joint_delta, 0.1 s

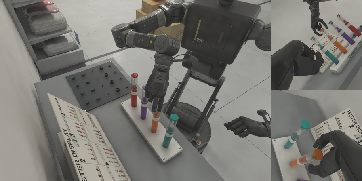R joints 81 25 -70 105 52 -86 54, 504 -20 222, 0 -1 -100, 94 33 0, 46, tips 15 16 125, 24 77 126, 7 77 125, -10 40 66, -21 39 60. L joints 13 83 -51 111 29 38 19, 388 250 117, 55 -57 -61, -25 58 -77, 0, tips 35 -65 102, 21 -42 64, 6 -40 64, -10 -38 59, -22 -37 55. Torso joints 274. Base. Camera 916 159 741, -57 -40 -72, -59 80 2

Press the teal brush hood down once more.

R522496513494524483494499t500500500i500500500m500500500r500500500l499500499 L500499500499500500500500t500500499m500500500r500500500l500500500 B500500500
